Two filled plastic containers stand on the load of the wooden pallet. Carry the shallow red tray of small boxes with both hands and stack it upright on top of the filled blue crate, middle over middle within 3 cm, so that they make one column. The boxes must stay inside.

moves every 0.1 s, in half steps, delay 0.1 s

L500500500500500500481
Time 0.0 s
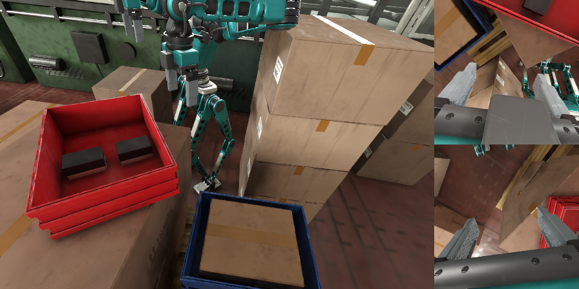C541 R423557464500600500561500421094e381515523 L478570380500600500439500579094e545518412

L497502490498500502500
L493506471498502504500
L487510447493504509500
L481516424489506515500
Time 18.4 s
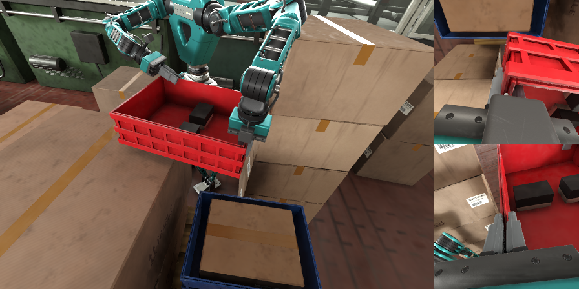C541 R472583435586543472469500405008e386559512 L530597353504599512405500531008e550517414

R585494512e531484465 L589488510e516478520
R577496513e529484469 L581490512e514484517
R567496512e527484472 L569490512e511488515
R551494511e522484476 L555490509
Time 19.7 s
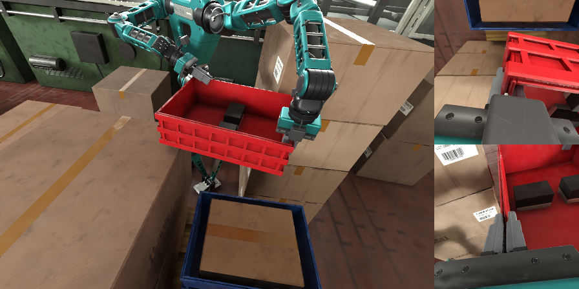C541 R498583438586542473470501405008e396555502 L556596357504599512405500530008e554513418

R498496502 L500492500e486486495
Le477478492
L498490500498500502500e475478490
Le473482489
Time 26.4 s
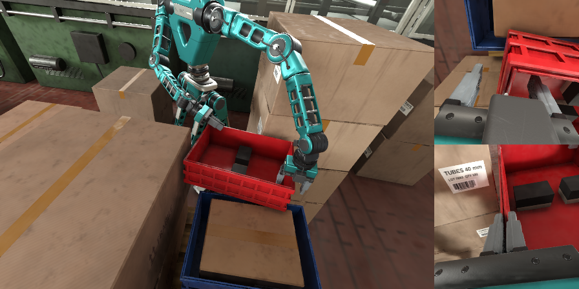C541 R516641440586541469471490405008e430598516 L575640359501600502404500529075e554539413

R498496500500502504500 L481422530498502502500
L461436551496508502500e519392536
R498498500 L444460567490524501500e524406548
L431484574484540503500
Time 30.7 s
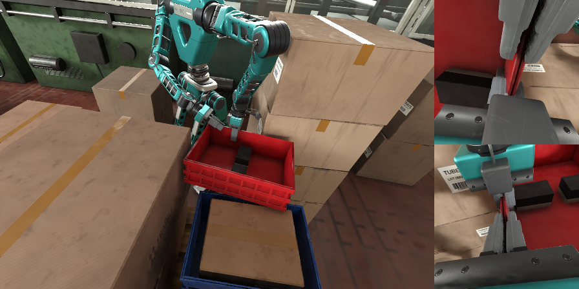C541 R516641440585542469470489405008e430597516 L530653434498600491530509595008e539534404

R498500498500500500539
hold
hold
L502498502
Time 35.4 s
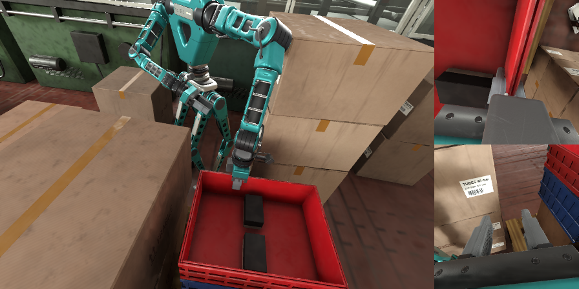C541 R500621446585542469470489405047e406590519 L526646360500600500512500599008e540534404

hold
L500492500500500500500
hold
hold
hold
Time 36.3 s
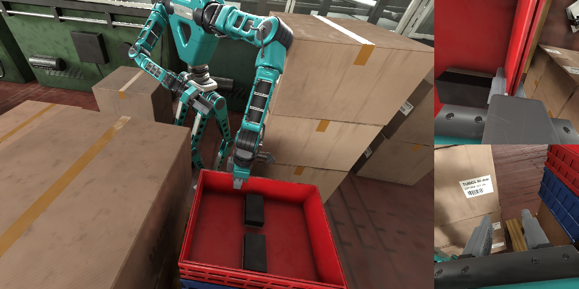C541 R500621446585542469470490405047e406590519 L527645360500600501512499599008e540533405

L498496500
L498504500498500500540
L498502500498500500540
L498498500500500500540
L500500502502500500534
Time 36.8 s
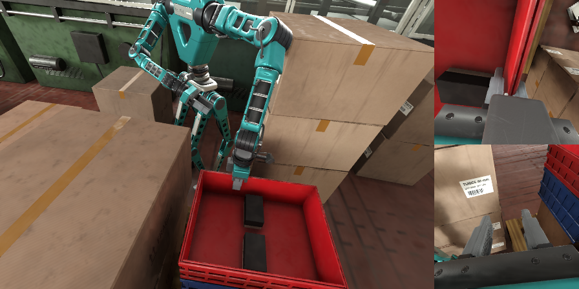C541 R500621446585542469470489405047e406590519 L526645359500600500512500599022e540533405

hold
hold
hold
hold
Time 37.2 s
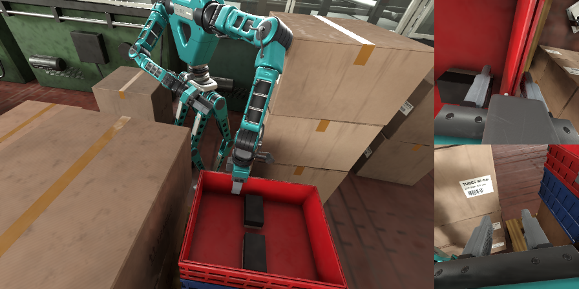C541 R500621446585542469470489405047e406590519 L526645360500600501512499599052e540533405

L500496498498500500500
L498486498
L496468498e500474502
L498446500e492450501
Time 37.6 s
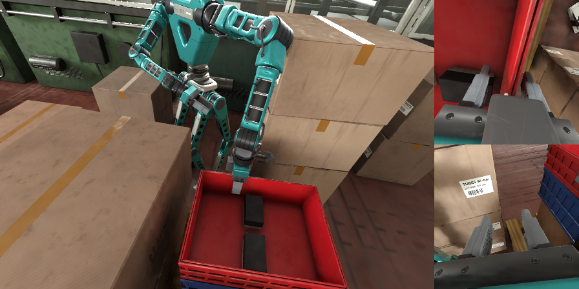C541 R500621446585542469470489405047e406590519 L526643359500600500512500599052e541530405

L498426502
L501414506
L503412514
L504420522
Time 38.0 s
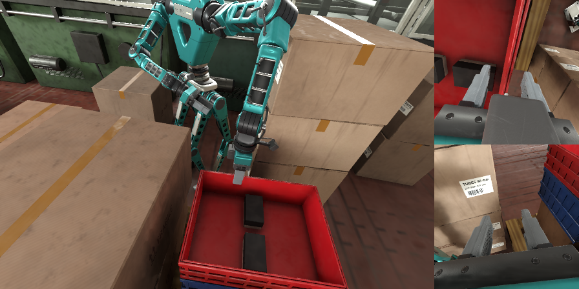C541 R500621446585542469470489405047e406590519 L526626360499600499512501599052e540514409

L506436525e492438523
L504456520e494456520
L503474514e505478514
Le505492507
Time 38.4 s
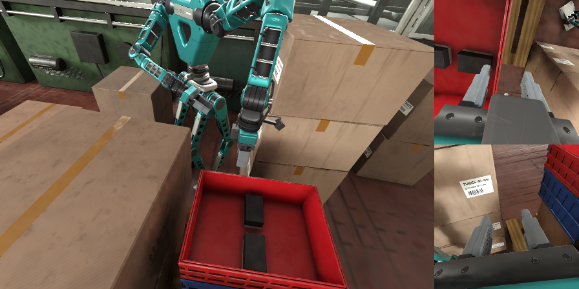C541 R500621446585542469470489405047e406590519 L527613365500600500512500599052e540503413

L500498502
hold
hold
hold
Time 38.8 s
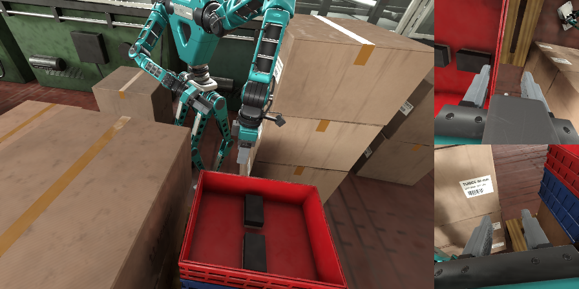C541 R500621446585542469470489405047e406590519 L527613366500600500512500599052e540503413

hold
hold
hold
hold
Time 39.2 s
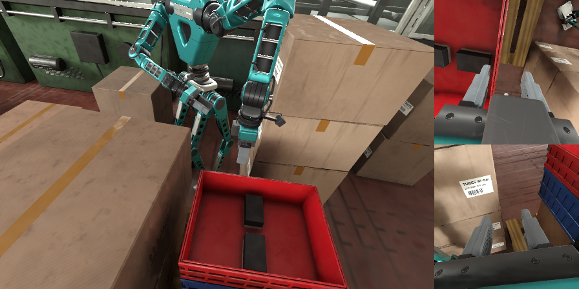C541 R500621446585542469470489405047e406590519 L527613366500600500512500599052e540503413

hold
hold
hold
hold
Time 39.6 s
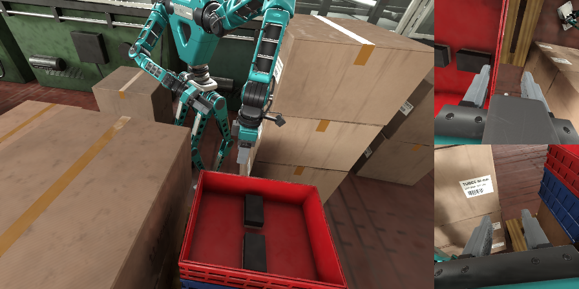C541 R500621446585542469470489405047e406590519 L527613366500600500512500599052e540503413

done
